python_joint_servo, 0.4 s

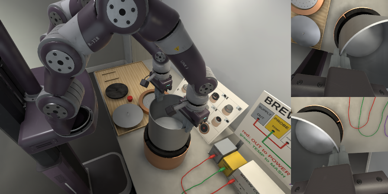R joints 21 24 19 97 0 39 -29, 434 -336 326, 0 0 -100, 14 -99 0, 4. L joints -44 39 16 73 0 52 52, 409 -151 325, 0 0 -100, 14 -99 0, 4. Torso joints 928. Base. Camera 151 -585 819, 29 65 -70, 91 -40 0
right.servo_j([0.372, 0.417, 0.339, 1.696, 0.000, 0.682, -0.508])
right.gripper.move(0.004)
left.servo_j([-0.773, 0.675, 0.285, 1.270, 0.002, 0.911, 0.907])
left.gripper.move(0.004)
torso.move(0.928)
base.move(0.000, 0.000, 0.000)

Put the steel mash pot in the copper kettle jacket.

right.servo_j([0.363, 0.447, 0.356, 1.689, -0.006, 0.649, -0.499])
right.gripper.move(0.000)
left.servo_j([-0.769, 0.684, 0.307, 1.284, -0.006, 0.862, 0.906])
left.gripper.move(0.000)
